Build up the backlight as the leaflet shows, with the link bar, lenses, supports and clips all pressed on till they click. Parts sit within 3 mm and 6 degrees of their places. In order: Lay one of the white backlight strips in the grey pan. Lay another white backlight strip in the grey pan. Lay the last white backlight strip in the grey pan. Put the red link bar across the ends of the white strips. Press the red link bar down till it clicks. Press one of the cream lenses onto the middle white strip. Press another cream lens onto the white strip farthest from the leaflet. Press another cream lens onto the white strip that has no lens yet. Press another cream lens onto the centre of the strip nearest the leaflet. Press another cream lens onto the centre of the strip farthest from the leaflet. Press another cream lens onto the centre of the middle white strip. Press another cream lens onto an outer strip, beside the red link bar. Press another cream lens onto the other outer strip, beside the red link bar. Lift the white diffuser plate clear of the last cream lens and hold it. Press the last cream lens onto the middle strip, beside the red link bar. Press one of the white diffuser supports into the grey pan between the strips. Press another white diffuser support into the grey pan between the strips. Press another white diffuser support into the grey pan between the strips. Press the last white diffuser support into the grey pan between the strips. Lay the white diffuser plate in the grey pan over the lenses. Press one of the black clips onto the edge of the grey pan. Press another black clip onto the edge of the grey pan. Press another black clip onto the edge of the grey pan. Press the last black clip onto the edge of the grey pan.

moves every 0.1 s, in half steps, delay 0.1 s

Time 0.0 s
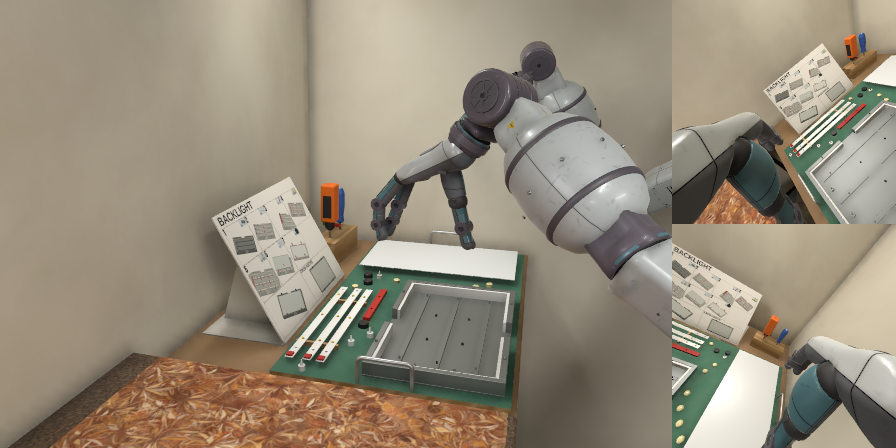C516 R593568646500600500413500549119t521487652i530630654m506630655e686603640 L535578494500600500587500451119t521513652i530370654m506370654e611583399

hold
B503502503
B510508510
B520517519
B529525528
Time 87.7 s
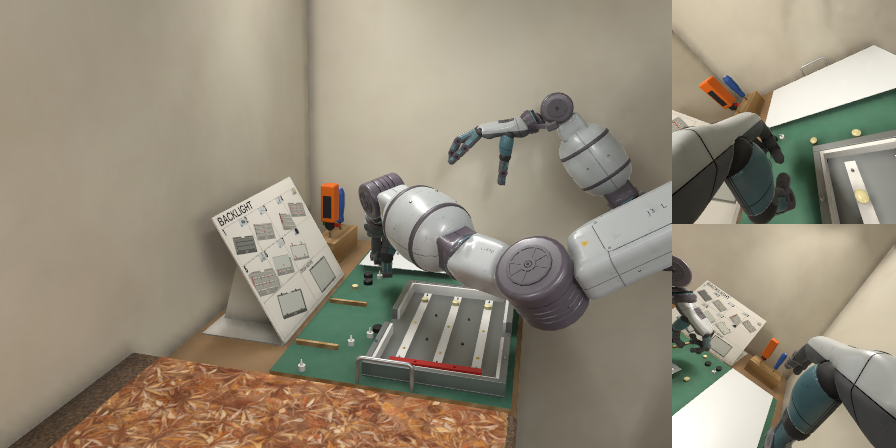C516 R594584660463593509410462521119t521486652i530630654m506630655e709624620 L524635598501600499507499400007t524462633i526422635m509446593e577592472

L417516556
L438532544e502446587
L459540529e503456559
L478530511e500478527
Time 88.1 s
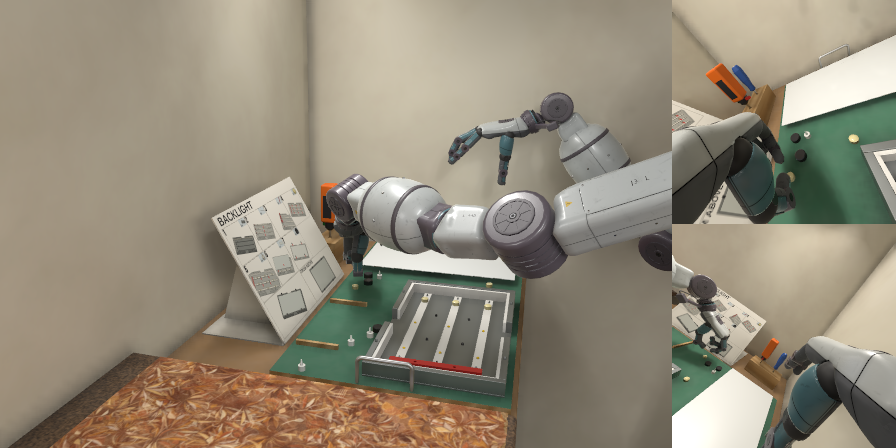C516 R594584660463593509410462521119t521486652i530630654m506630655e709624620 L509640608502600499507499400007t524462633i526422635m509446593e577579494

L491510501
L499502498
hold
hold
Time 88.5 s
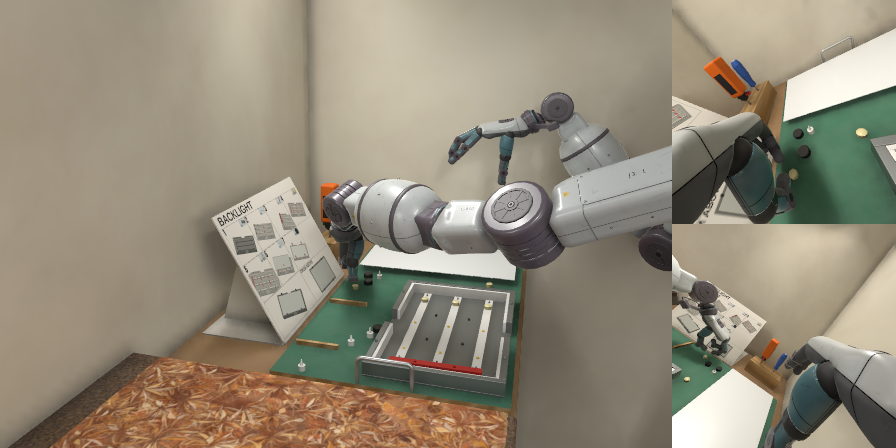C516 R594583659463593509410462521119t521486652i530630654m506630655e709624620 L507642609500600500508500400007t524462633i526422635m509446593e577576497

hold
hold
L498500501
hold
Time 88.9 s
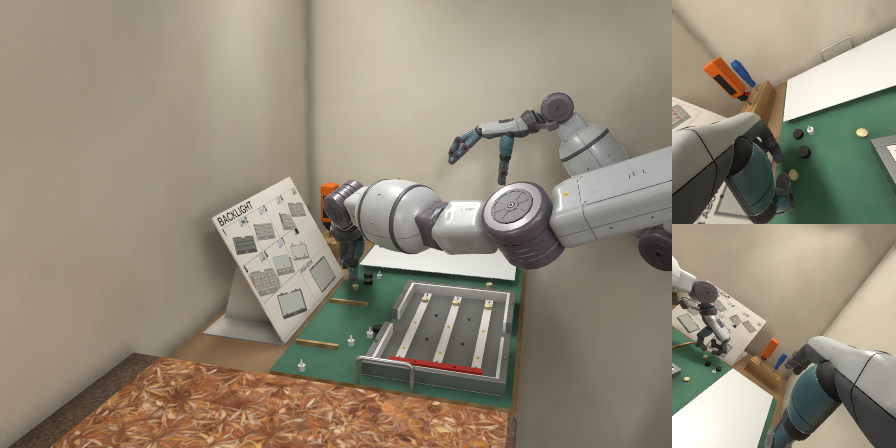C516 R594584660463593509410462521119t521486652i530630654m506630655e709624620 L507642609500600500508500400007t524462633i526422635m509446593e577576497

hold
hold
L506514501e499500496
L508526501e498500494
L507528500e499500496
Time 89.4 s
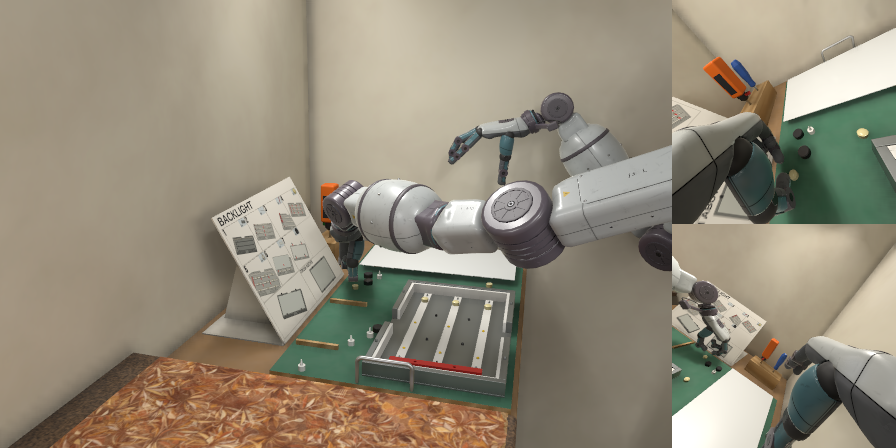C516 R594584660463593509410462521119t521486652i530630654m506630655e709624620 L507643610500600500508500400007t524462633i526422635m509446593e577576498

L502522499
L499514498e500496500
L502512499e497494500
L500504500
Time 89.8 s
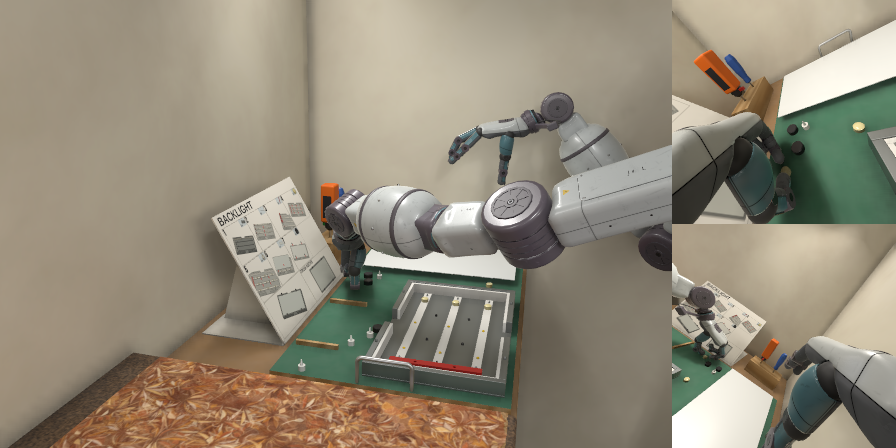C516 R594584660463593509410462521119t521486652i530630654m506630655e709624620 L508648609500600500508500400007t524462633i526422635m509446593e577576498

hold
hold
hold
hold
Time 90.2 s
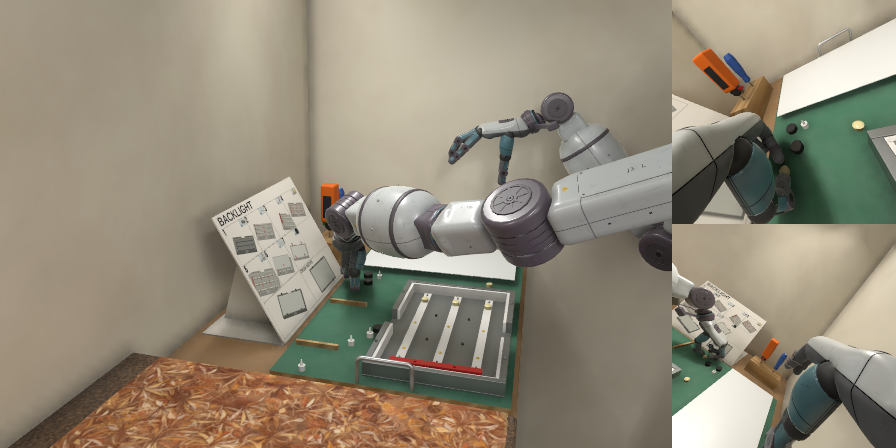C516 R594584660463593509410462521119t521486652i530630654m506630655e709624620 L508649609500600500508500400007t524462633i526422635m509446593e576575498

hold
L500500497
hold
hold
hold
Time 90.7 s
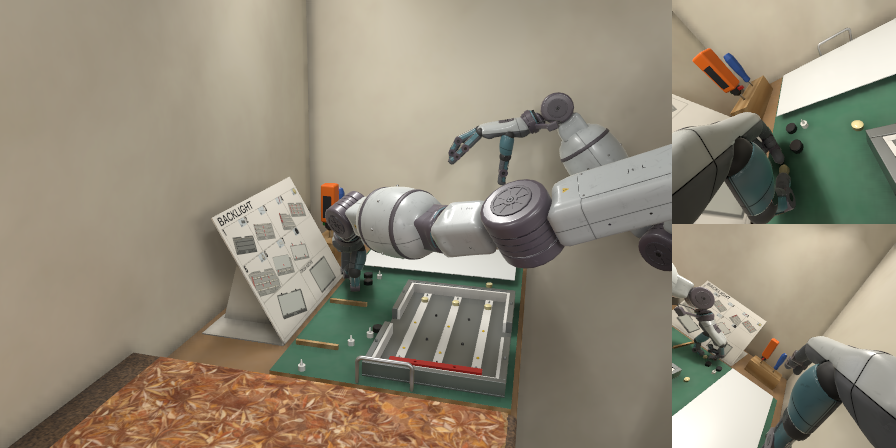C516 R594584660463593509410462521119t521486652i530630654m506630655e709624620 L508649609500600500508500400007t524462633i526422635m509446593e576575497

Lt500499500i500502500
Lt500495500i501505500
hold
Li501505500
Lt500497500i500505500
Lt500502500i499500500
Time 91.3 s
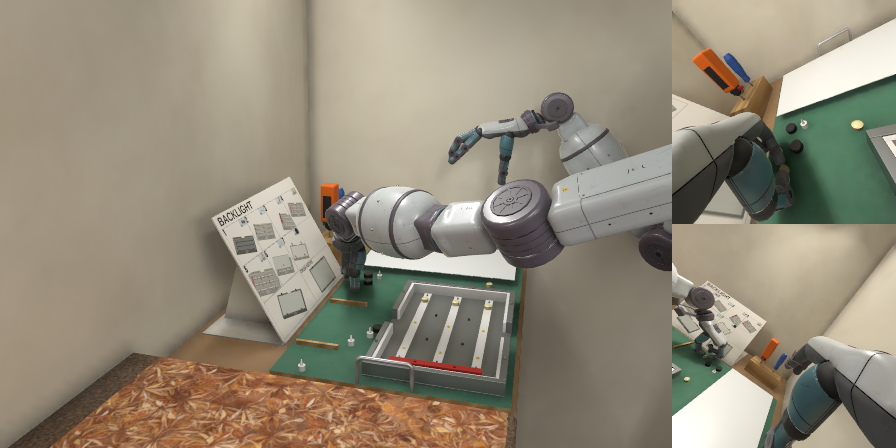C516 R594584660463593509410462521119t521486652i530630654m506630655e709624620 L508649609500600500508500400001t524457633i527427635m509446593e576575497

L500500500t500500499i500501499m500500499
Lt501498498i501502498m500500496
Lt501496498i501504498
L500494500m500500496
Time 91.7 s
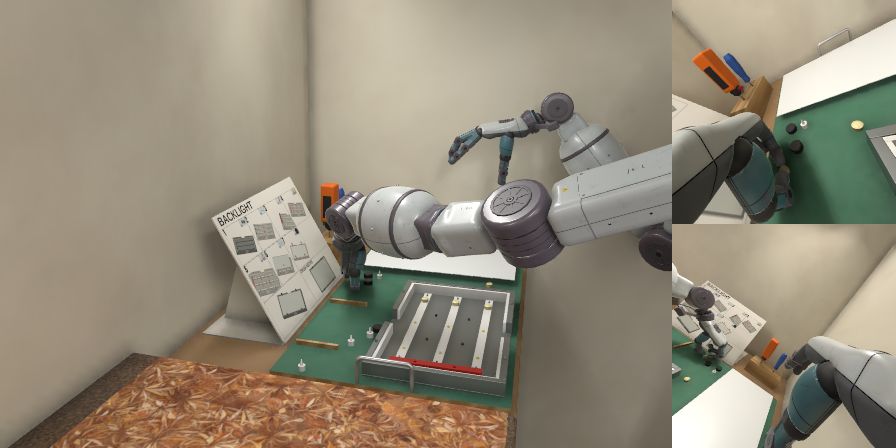C516 R594584660463593509410462521119t521486652i530630654m506630655e709624620 L508649609500600500508500400000t524458633i527428635m509446592e576575497

L500486500i500504499m500500496e490492490
L499468498t500495498i500505498m500500496e486486483
L501454494i501505498m500500496e483486473
L512444479t500494498m500500496e475494444
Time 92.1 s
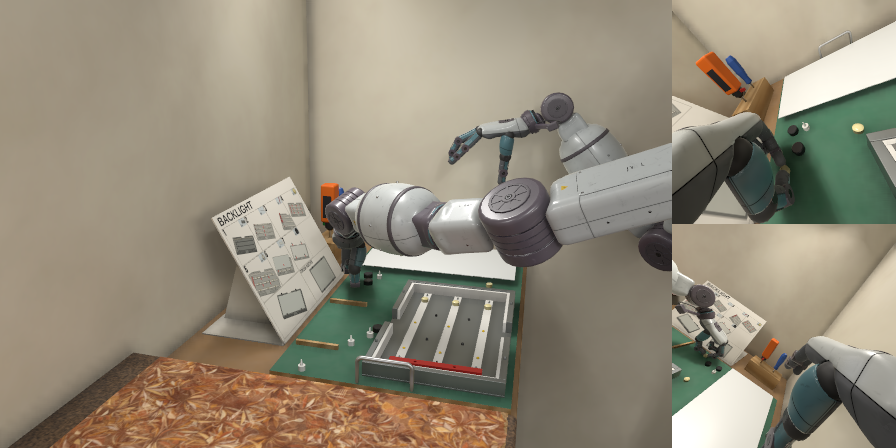C516 R594584660463593509410462521119t521486652i530630654m506630655e709624620 L508645609500600500508500400000t524458633i527428635m509446586e575574495

L522450455e472506412
L536466430m500500496e475518388
L544480417e482522378
L547494411e491524379
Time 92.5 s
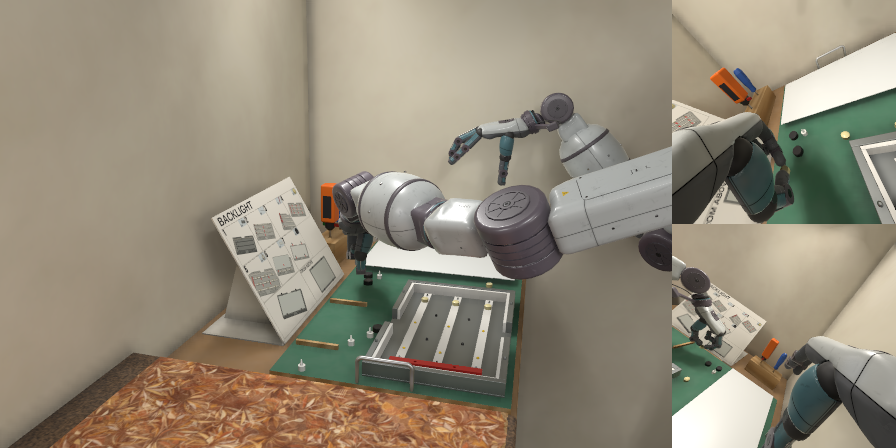C516 R594584660463593509410462521119t521486652i530630654m506630655e709624620 L513635601499600500508500400000t524457633i527428636m509446582e569574478

L547502411i501506497m500499498e497524385
L548500412e502520391
L548500412e507514395
L548500412
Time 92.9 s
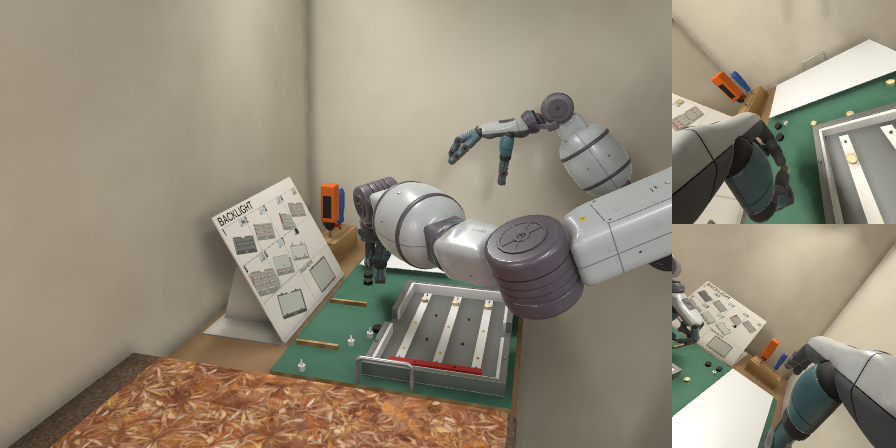C516 R594584660463593509410462521119t521486652i530630654m506630655e709624620 L523634582499600500508500400000t524457633i527428635m509445579e568579452

L547504411
L548510412
L544514417
L534522437
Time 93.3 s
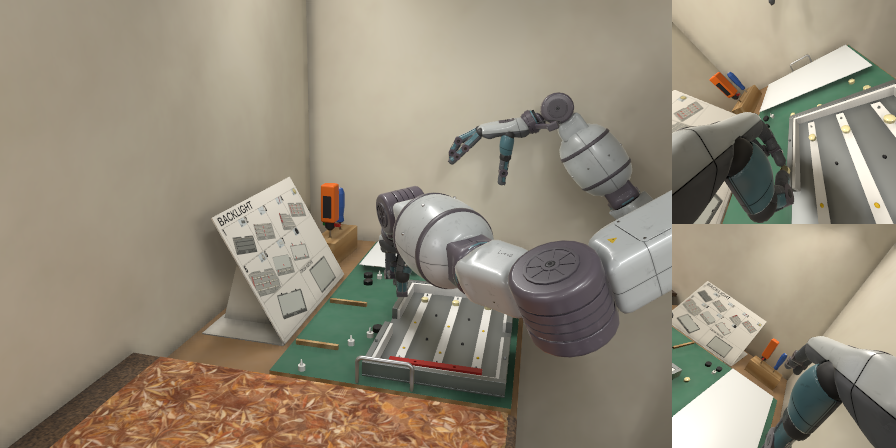C516 R594584660463593509410462521119t521486652i530630654m506630655e709624620 L533635563499600500508500400001t524457633i527428635m509445578e571582431

L523530459
L510522483t501495498i500505498
L501510494t501497499i500503499m500500501
Lm500500502
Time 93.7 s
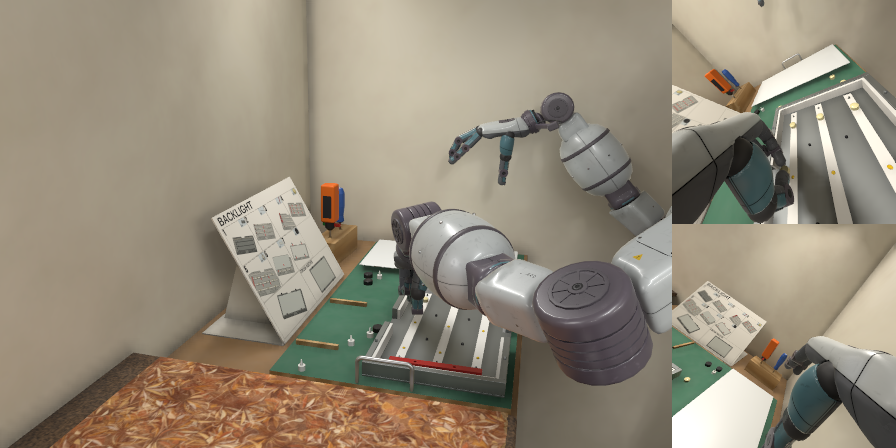C516 R594584659463593509410462521119t521486652i530630654m506630655e709624620 L539640553500600500508500400001t524457633i527428636m509445578e575584420

Lm500500504
hold
L500512500m500501503
L500524500
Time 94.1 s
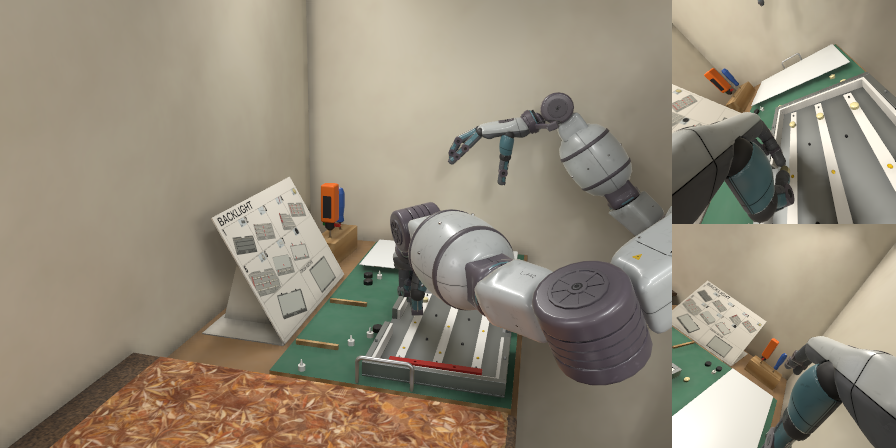C516 R594584660463593509410462521119t521486652i530630654m506630655e709624620 L539640553500600500508500400001t524457634i527428636m509445582e575584421

L502528499
L500518500
L500514500
L500512500e500500500
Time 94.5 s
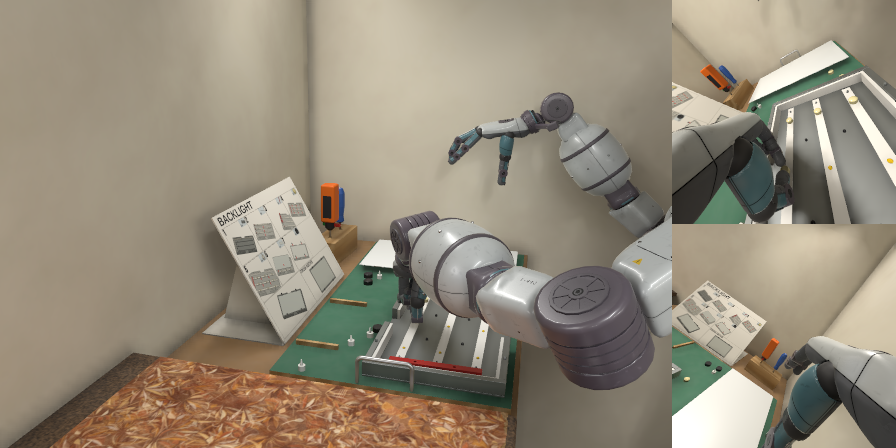C516 R594584660463593509410462521119t521486652i530630654m506630655e709624620 L539644553500600500508500400000t524457634i527428636m509446583e576586421

L500514500
L500514500
hold
hold
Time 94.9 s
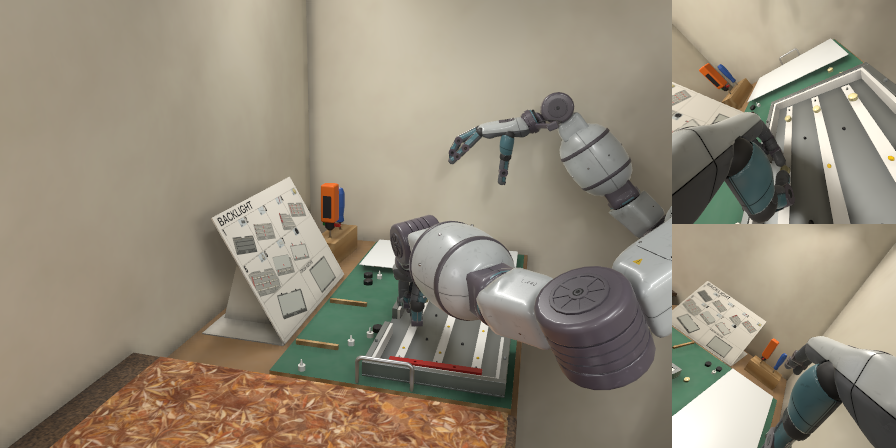C516 R594583660463593509410462521119t521486652i530630654m506630655e709624620 L539646553500600500508500400000t524458633i527428635m509446583e576586421

L500506500i501504498m500499498
L500502500t501495498m500499497
L500500500i501505498
Lt501494498m500500498
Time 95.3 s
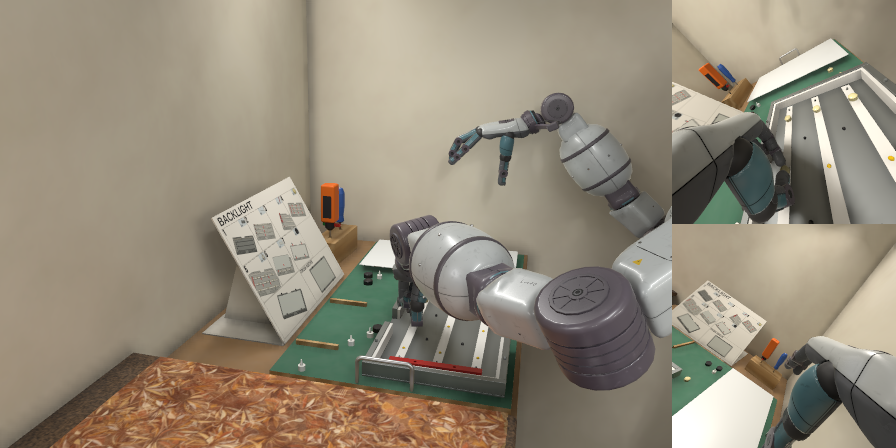C516 R594584660463593509410462521119t521486652i530630654m506630655e709624620 L539646553500600500508500400001t524458633i527428635m509445582e576586421

Lm500500498
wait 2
Lt500495498i500504498
Lt500498499i500501499
Lt500501500i500499500
hold
Lt500502500i500499500
Lt500502500i500498500
Lt500504500i500496500
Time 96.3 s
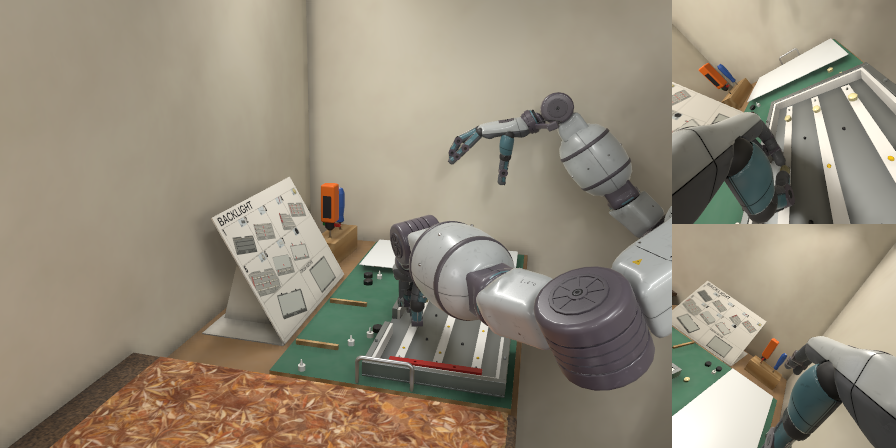C516 R594584660463593509410462521119t521486652i530630654m506630655e709624620 L539646553500600500508500400002t524459633i527427635m509445579e576586421

Lt500503500i499495500m500501506
Lm500500507
Lm500500507
L500498500500498500500m500500507
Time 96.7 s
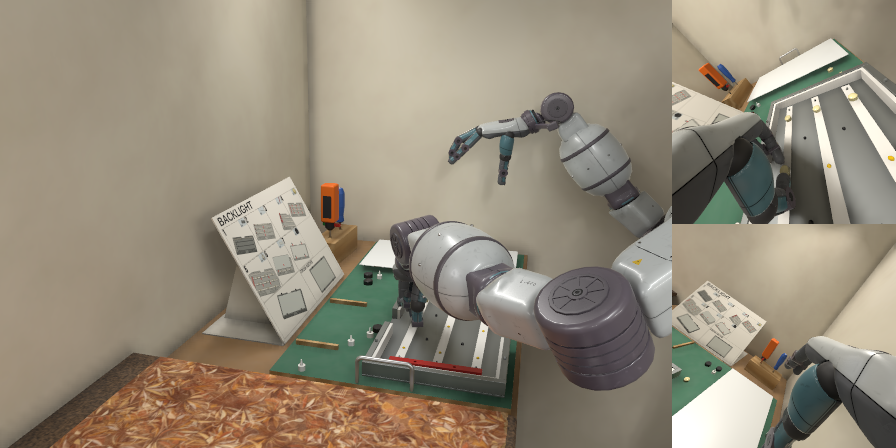C516 R594584660463593509410462521119t521486652i530630654m506630655e709624620 L539646553500600500508500400007t524462633i526423635m509445584e576586421

L502478499500496500500m500500506
L507456503500492500500t500499500m500500505
L529446521500482500500
L555454540500472500500
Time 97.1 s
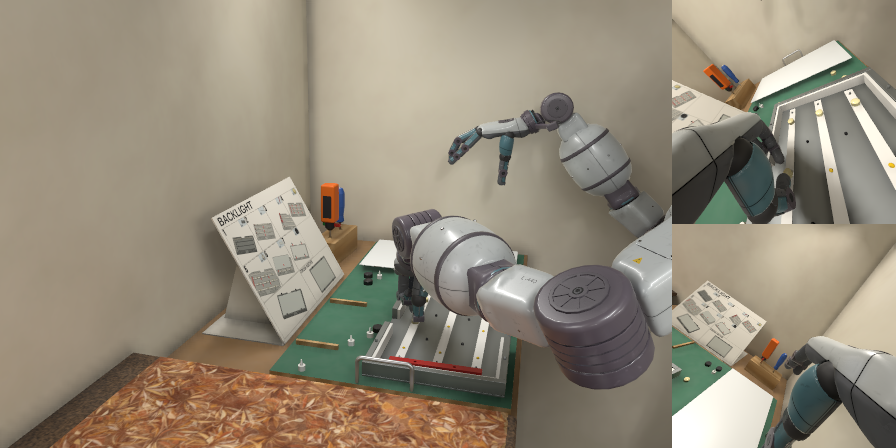C516 R594584660463593509410462521119t521486652i530630654m506630655e709624620 L539641553500600500511500401008t524462633i526422635m509445591e575585420

L570470554500466500500
L572486557500464500500
L571498555500464500500
L567500553500464500500e513538557
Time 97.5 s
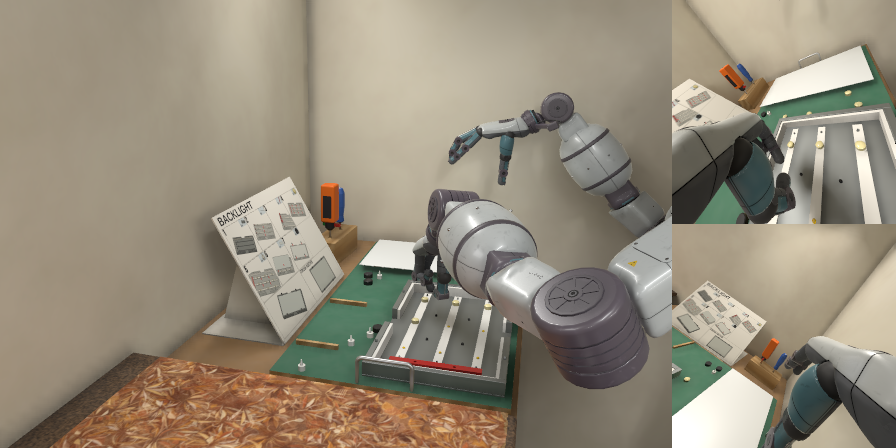C516 R594584660463593509410462521119t521486652i530630654m506630655e709624620 L552634563500600500534500406007t524461633i526422635m509445592e576589426

L566498552498462501500
L566500552498462501500
L567502553500464503500
L567502553498464501500
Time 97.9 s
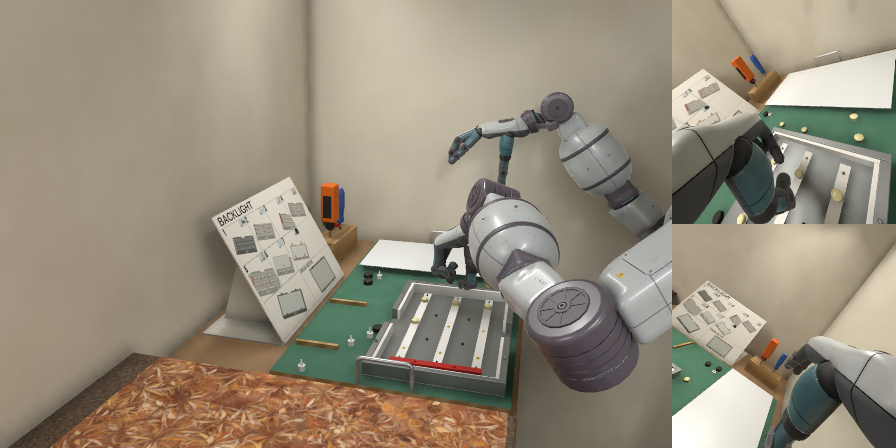C516 R594584660463593509410462521119t521486652i530630654m506630655e709624620 L566634574501600500559500419007t524461633i526422635m509445592e580597439

L570502554498464501500
L571506555498464501500e533534592
L574512556498464501500e539534597
L571520555498464501500e545534595
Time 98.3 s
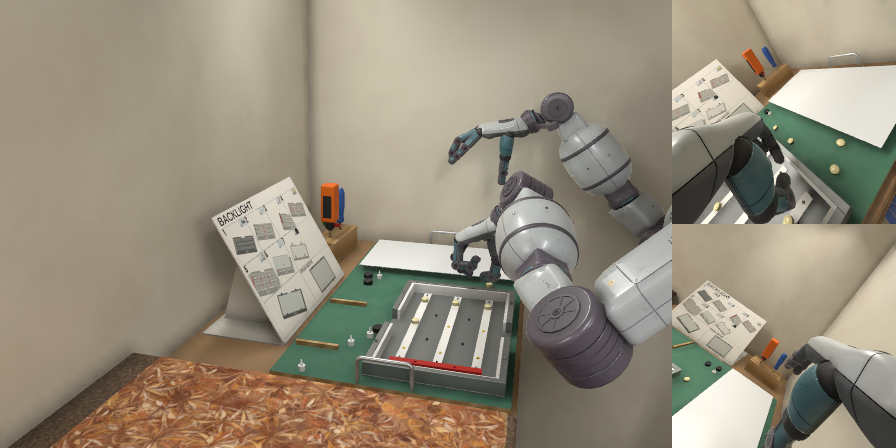C516 R594584660463593509410462521119t521486652i530630654m506630655e709624620 L581634586501600501578500438007t524461633i526422635m509445592e587606457

L557536543498472501500
L534544527498480501500
L515532511498490501500
hold
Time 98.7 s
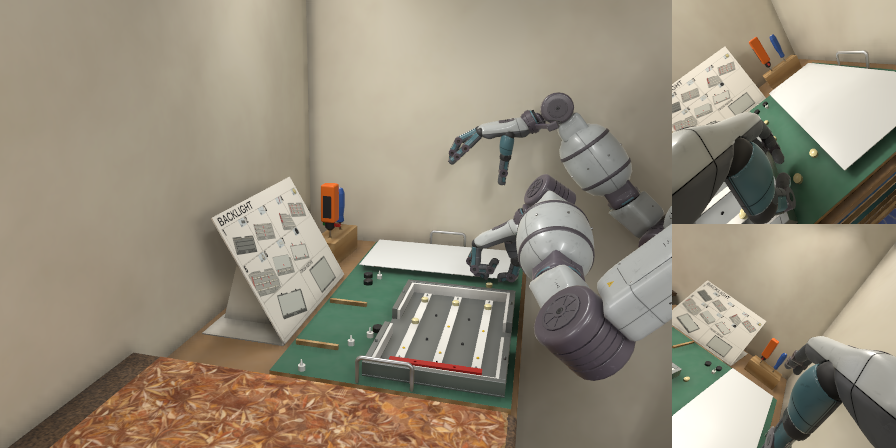C516 R594584660463593509410462521119t521486652i530630654m506630655e709624620 L592640595501600501590500456007t524461633i526422635m509445592e596613472

hold
L500500500500500500500
L501504502
L501514502
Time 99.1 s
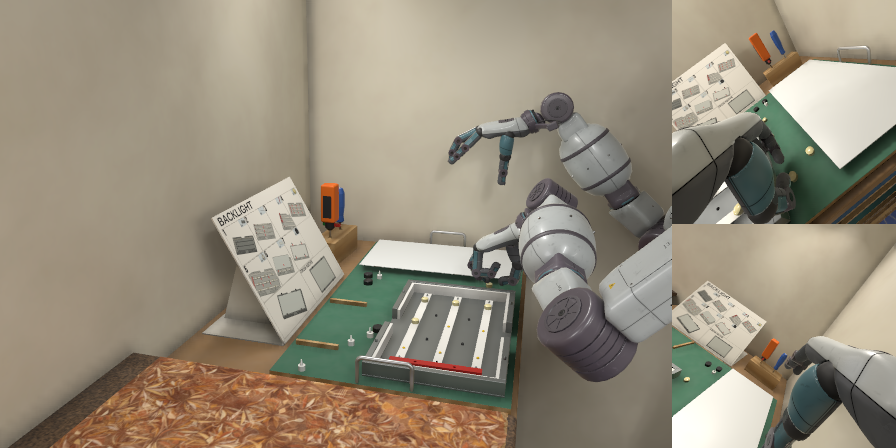C516 R594584660463593509410462521119t521486652i530630654m506630655e709624620 L593642595500600500590500457007t524461633i526422635m509445592e597614472

L501526502
L501528502
L503524500
L502516499
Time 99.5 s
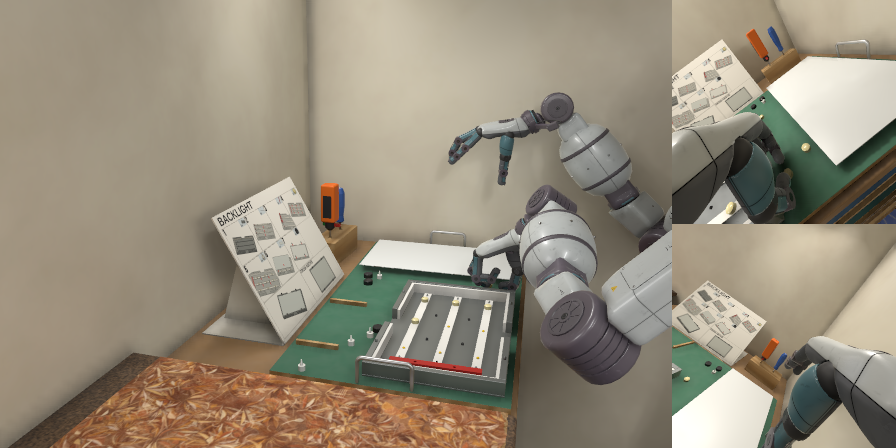C516 R594584660463593509410462521119t521486652i530630654m506630655e709624620 L593646596500600500590500457007t524461633i526422635m509445592e598615472

L502510499
L500504500
hold
hold
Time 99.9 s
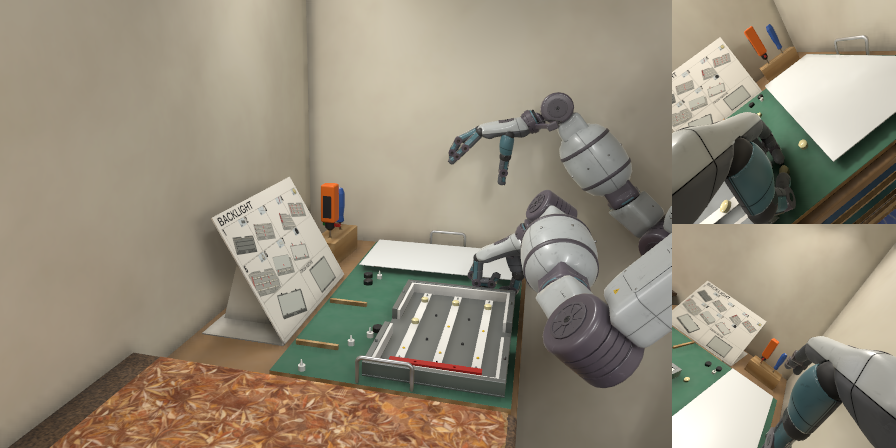C516 R594584660463593509410462521119t521486652i530630654m506630655e709624620 L593649596500600500590500457007t524461633i526422635m509445592e599616471

Lt500499500i500502500
Lt500495500i501505500
hold
Li501505500
Lt500497500i500505500
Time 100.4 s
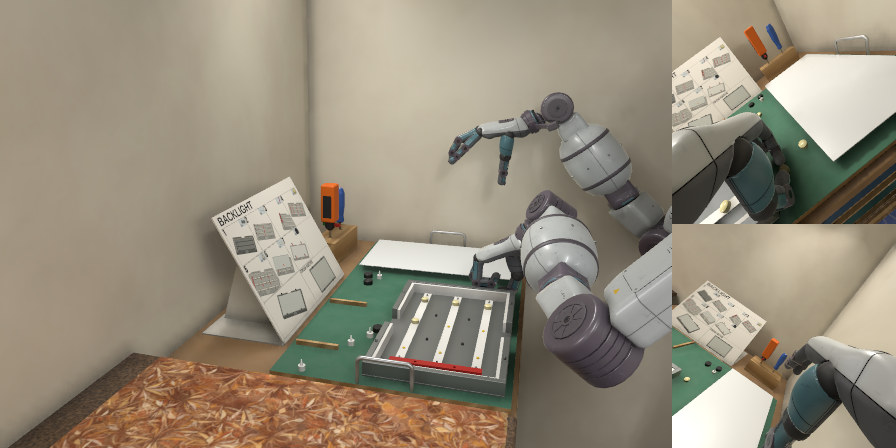C516 R594584660463593509410462521119t521486652i530630654m506630655e709624620 L593649596500600500590500457001t524457633i527426635m509445592e599616471

Lt500501499i500501499
Lt500499498i500502498m500500498
Lm500501496
L500500500t501496499i501503499
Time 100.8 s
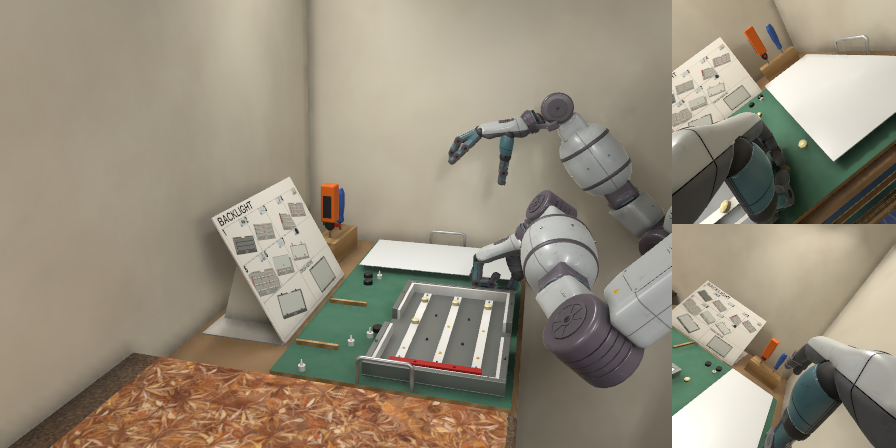C516 R594584660463593509410462521119t521486652i530630654m506630655e709624620 L593649596500600500590500457001t524458633i527428635m509445591e599616471

L500494500i501504499m500500496e494494502
L500486500t501495499m500500496e491490504
L500466500t500495498i500505498m500500496
L499450496500502500500t500494497m500500496
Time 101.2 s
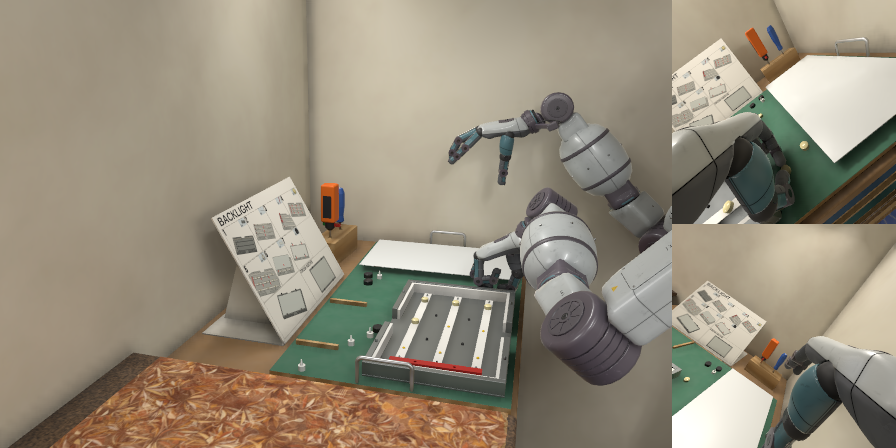C516 R594584660463593509410462521119t521486652i530630654m506630655e709624620 L593647595500600500590500457000t524457633i527428635m509446586e598615472

L490444473500512500500m500500496
L478450445500520500500
L466466421500528500500i501506498m500499497e456472403
L462484407499532498500e457468381
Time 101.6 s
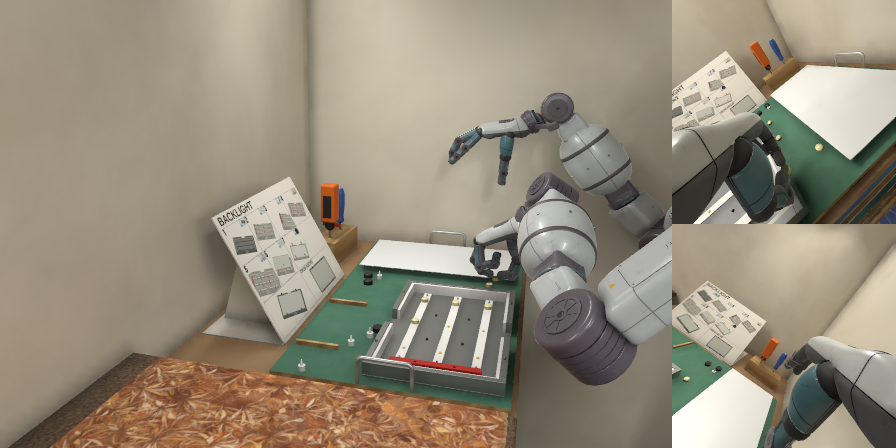C516 R594584660463593509410462521119t521486652i530630654m506630655e709624620 L590636588499600501586501448000t524457633i527428635m509446582e593612466

L460494401499534498500e465466368
L461500400499536498500m500499498e475464361
L461502400499536498500e483458361
L463502399500534497500e490450360
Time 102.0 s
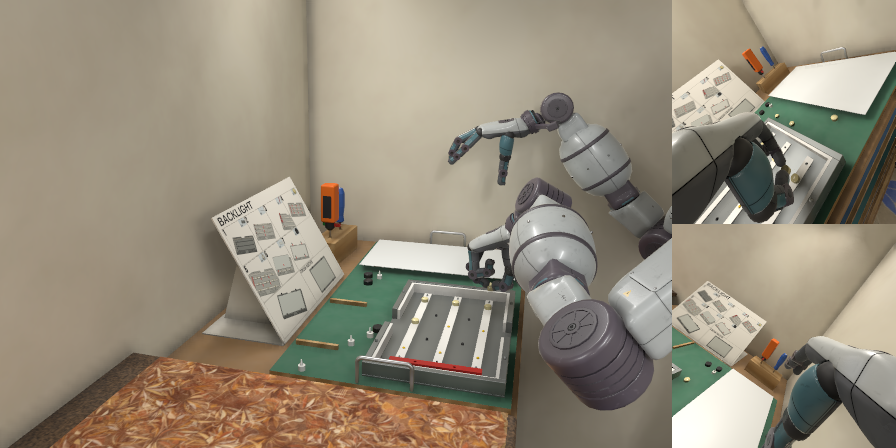C516 R594584660463593509410462521119t521486652i530630654m506630655e709624620 L582634567499600500570500428000t524457633i527428636m509444579e586605439

L462504397500534497500
L462510402500532497500
L470522423500524497500
L480530451502516499500
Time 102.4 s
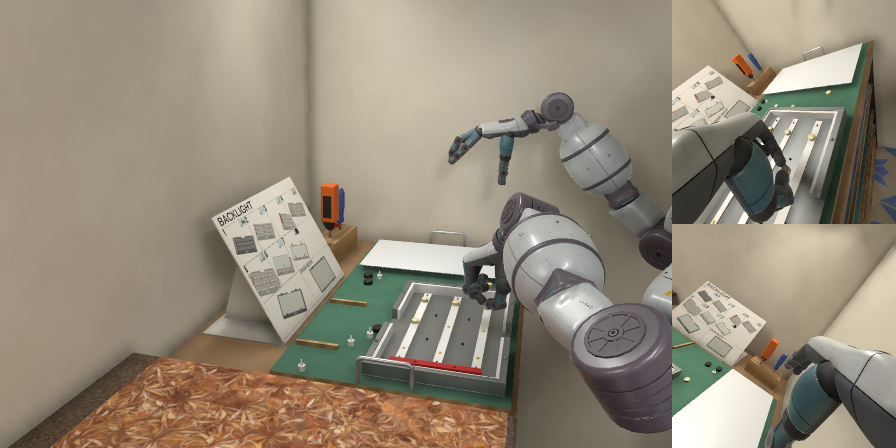C516 R594584659463593509410462521119t521486652i530630654m506630655e709624620 L575636546499600500551500414000t524457633i527428636m509444578e585594412

L491522477
L498508494499502498500
L500502500
hold
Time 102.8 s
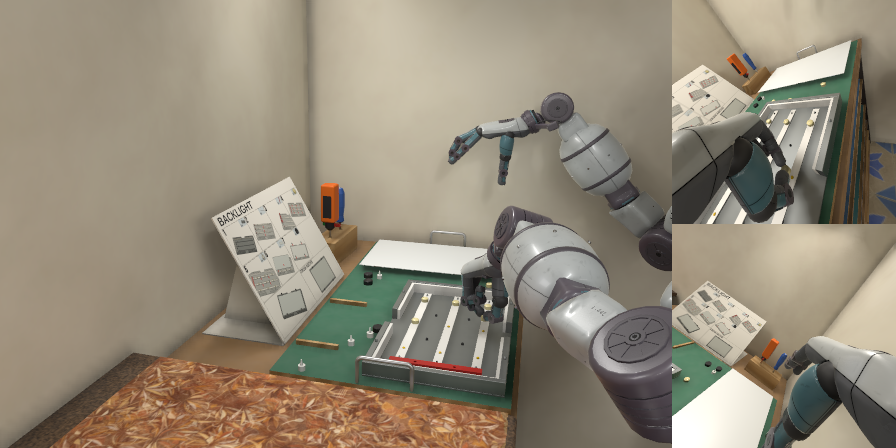C516 R594584660463593509410462521119t521486652i530630654m506630655e709624620 L573639542500600500546500411000t524457633i527428636m509444578e587591403

hold
hold
L498512497
L497524495
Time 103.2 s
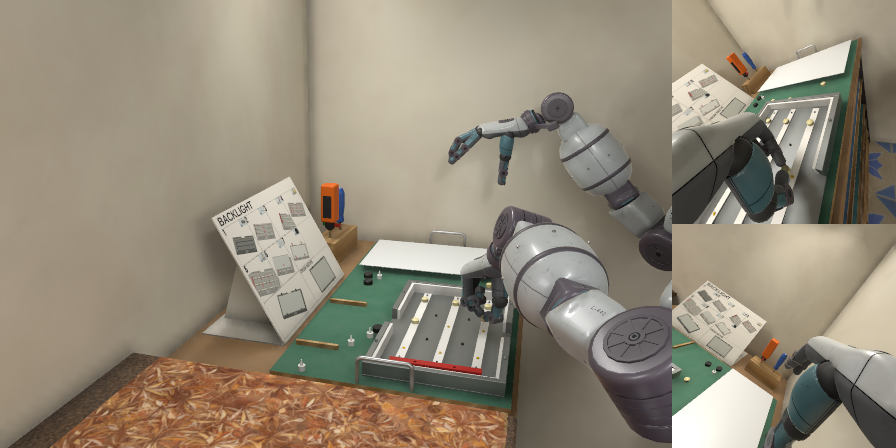C516 R594584660463593509410462521119t521486652i530630654m506630655e709624620 L573640542500600500546500411000t524457633i527428636m509444578e587591404

L498526497
L500518500
L501514502
L500512500
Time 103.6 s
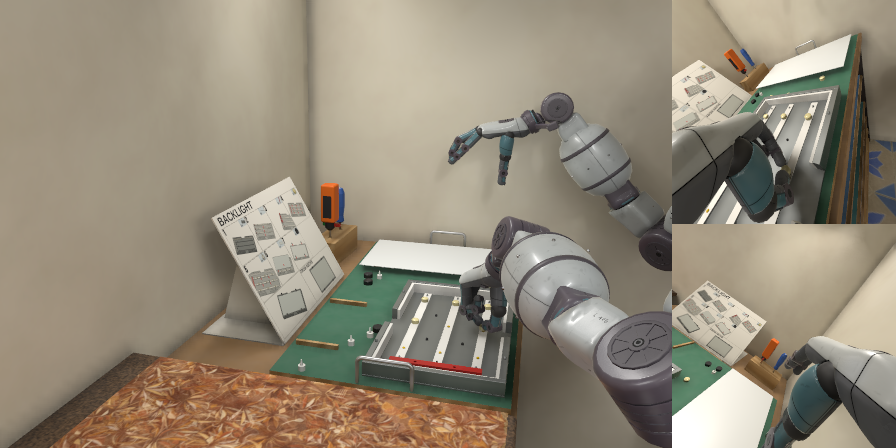C516 R594584660463593509410462521119t521486652i530630654m506630655e709624620 L573645541500600500546500411000t524457633i527428636m509444578e588593403

L500512500
L499514498
L499514498
Lt501494498i501506497
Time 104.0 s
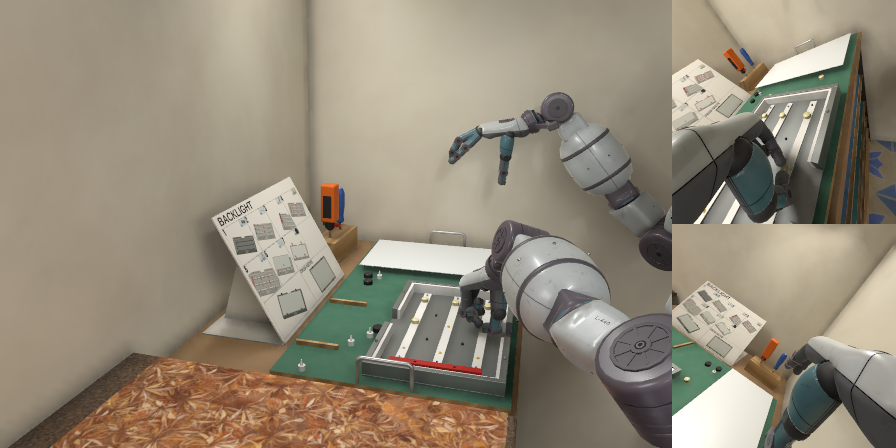C516 R594584660463593509410462521119t521486652i530630654m506630655e709624620 L573646542500600500546500411001t524457633i527429635m509444578e589594403

L500506497e496496498
L500502497
L499500498
hold
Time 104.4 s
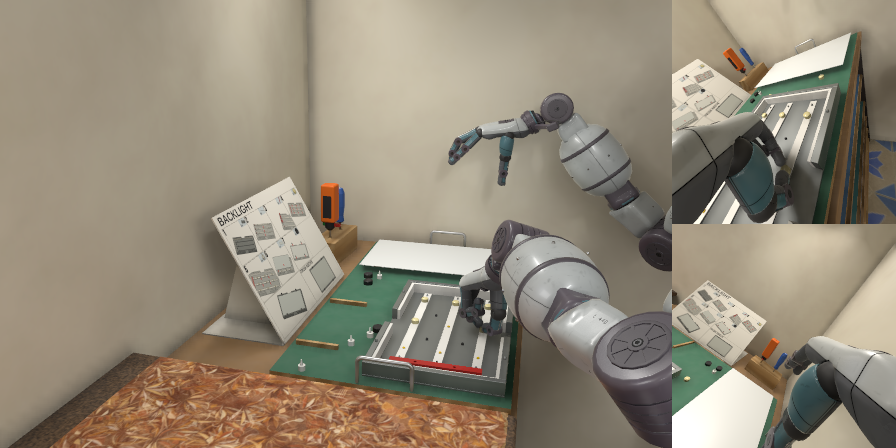C516 R594584660463593509410462521119t521486652i530630654m506630655e709624620 L573646542500600500546500411001t524457633i527428635m509444578e588593403

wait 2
Lt501496498i501504498
Lt500499499i500501499
Lt500501500i500499500
hold
Lt500502500i500499500
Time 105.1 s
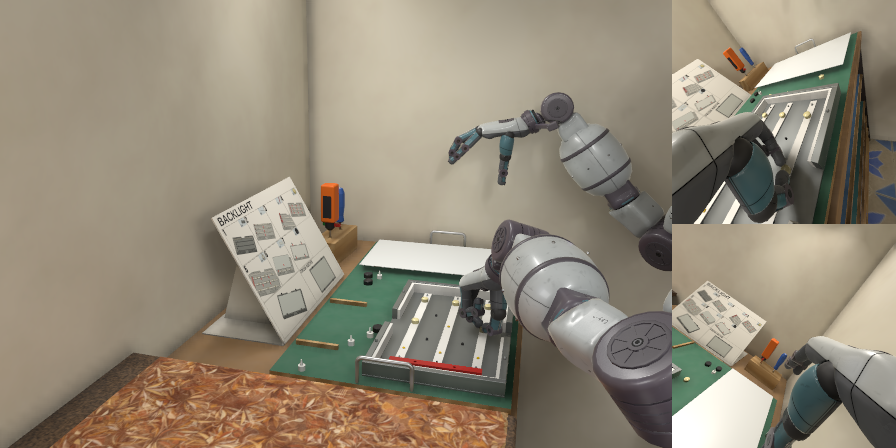C516 R594584660463593509410462521119t521486652i530630654m506630655e709624620 L572646541500600500546500411002t524458633i527428635m509444578e588593403

Lt500502500i500498500
Lt500504500i499496500
Li499495500m500500502
Lm500501507
Lm500502509
